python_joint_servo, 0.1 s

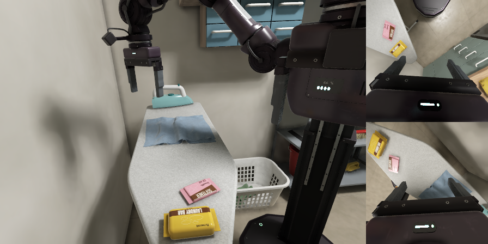R joints -10 139 5 94 -75 48 107, 435 -457 1144, 0 0 -100, 0 -100 0, 110. L joints 139 0 -118 76 -78 53 160, 491 -14 1162, 0 0 -100, 0 100 0, 110. Torso joints 719. Camera 783 -12 1269, -69 -60 -39, -64 77 -4
right.servo_j([-0.180, 2.435, 0.081, 1.636, -1.304, 0.830, 1.875])
right.gripper.move(0.110)
left.servo_j([2.418, 0.000, -2.064, 1.332, -1.354, 0.929, 2.787])
left.gripper.move(0.110)
torso.move(0.719)

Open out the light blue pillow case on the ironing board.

right.servo_j([-0.172, 2.423, 0.077, 1.647, -1.306, 0.820, 1.889])
